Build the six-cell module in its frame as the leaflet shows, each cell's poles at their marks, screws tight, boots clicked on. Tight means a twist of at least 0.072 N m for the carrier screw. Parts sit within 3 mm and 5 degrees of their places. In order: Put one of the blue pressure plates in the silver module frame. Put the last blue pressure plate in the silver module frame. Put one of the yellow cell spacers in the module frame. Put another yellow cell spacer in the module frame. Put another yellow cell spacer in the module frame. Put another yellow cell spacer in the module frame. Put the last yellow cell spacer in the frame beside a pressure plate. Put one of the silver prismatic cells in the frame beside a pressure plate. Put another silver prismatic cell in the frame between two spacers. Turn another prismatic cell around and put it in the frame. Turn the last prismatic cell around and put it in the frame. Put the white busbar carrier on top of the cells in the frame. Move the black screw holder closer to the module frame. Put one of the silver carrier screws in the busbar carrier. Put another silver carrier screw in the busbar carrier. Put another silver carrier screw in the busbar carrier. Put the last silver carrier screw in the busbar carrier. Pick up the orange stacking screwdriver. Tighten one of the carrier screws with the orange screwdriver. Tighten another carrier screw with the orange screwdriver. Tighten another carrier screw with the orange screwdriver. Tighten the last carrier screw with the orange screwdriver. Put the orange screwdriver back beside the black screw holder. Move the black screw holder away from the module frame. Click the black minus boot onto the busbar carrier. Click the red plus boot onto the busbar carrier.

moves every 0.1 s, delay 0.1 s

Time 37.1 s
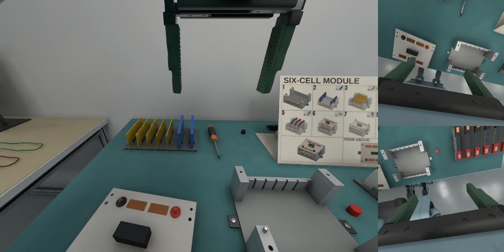C529 R601495266501600500600499501110e612478199 L514510294500600500600500501110e449492272 E500530

hold
R500498500 L500498500
R500493499e504496501 L500493499e500492497
R500487498e505490500 L500487499e500485496
R500482499e502483499 L500481499e501481495
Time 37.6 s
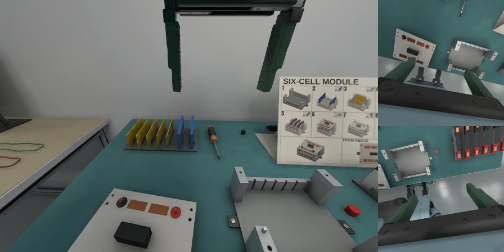C529 R601494266500600500600500501110e613479200 L514510294500600500600500501110e450493272 E500530

R500477500e499479500 L500477499e503479494
R500473500501500500500e493475499 L500473500501500500500e505477493
R500476499e494477498 L500475500e504478494
R500479499e497479499 L500479500e502480495
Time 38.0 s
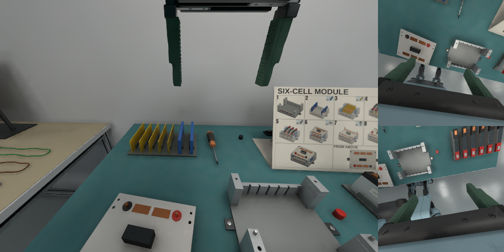C529 R601493268500600501600500501110e612479202 L514508297500600501600500501110e451493272 E500530

R500482500e501481500 L500482500e501481496
R500482501e500481500 L500482500e501481496
R500480500e498479500 L500480500e502480496
R500479499e498479499 L500479500e502480496
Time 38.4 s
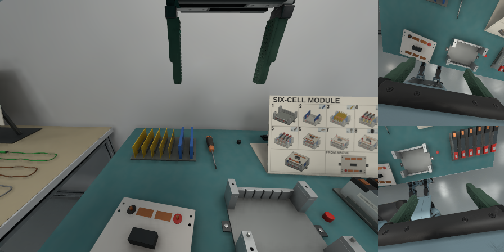C529 R601493271500600501600500501110e611478205 L514508299500600501600500501110e452492272 E500530

R500479500e499479500 L500479500e502479496
R500479500e499479500 L500479500e502479495
R500480500e500480500 L500480500e501480496
R500480500e500479500 L500480500e502480496
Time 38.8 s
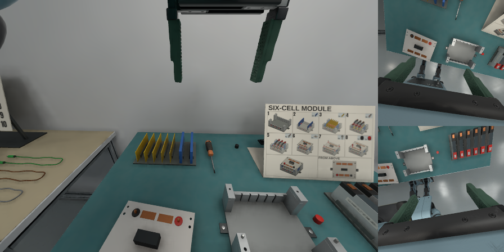C529 R601493273500600501600500501110e610479207 L514508301500600501600500501110e453493273 E500530

R500480501e501480500 L500480500e502480496
R500481501e503480501 L500481500e501480496
R500485501e508483502 L500485501e499482498
R500491502499500500500e508486502 L500491502e498485500
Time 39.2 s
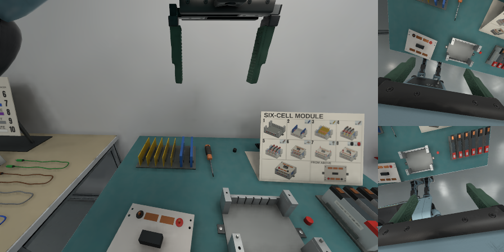C529 R601494277501600501600499501110e611480210 L514509305500600501600500501110e453494274 E500530

R500497502e504492502 L500498503499500500500
R500500502
hold
hold
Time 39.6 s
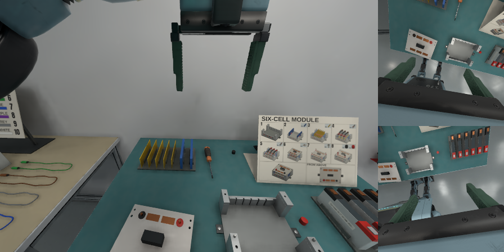C529 R601497279500600500600500501110e613480213 L514513307500600500600500501110e453495276 E500530

hold
hold
B500498493
B500493479
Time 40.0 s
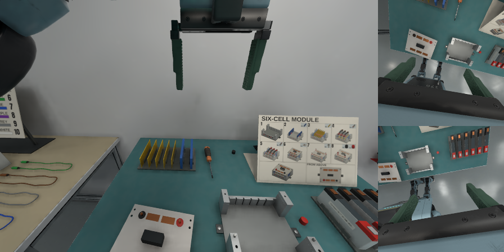C529 R601497279500600500600500501110e613480213 L514512307500600500600500501110e453494276 E500530

B501487463
B501482450
B500479441
B500477434
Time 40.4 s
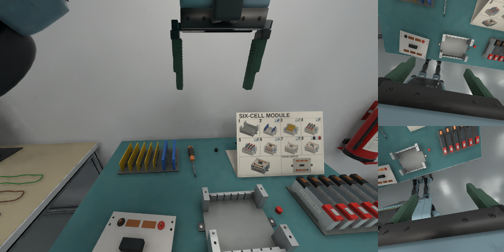C529 R601497279500600500600500501110e612480215 L514512307500600500600500501110e450494275 E500530

B500476431
B500477432
B500479438
B500481446
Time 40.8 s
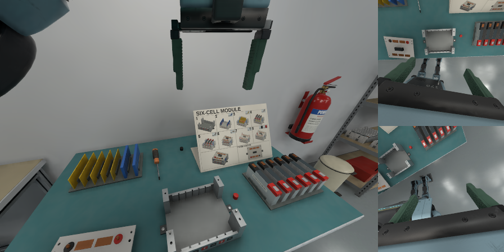C529 R601497279500600501600500501110e611480215 L514512307500600500600500501110e450494275 E500530

B500485457
B501490472
B501496487
hold
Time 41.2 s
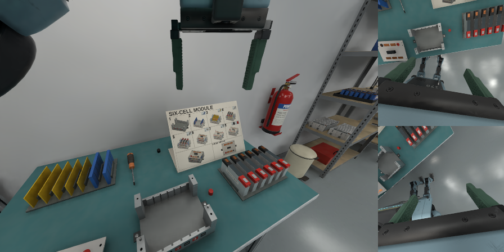C529 R601497279500600501600500501110e612480214 L514512307500600500600500501110e452494276 E500530

hold
hold
hold
hold
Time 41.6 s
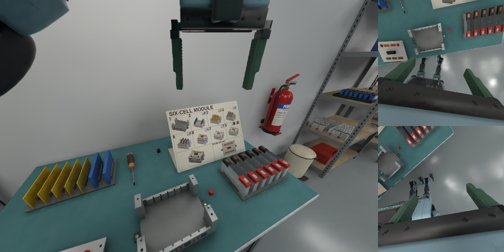C529 R601497279500600501600500501110e613480213 L514512307500600500600500501110e453494276 E500530

hold
hold
hold
hold
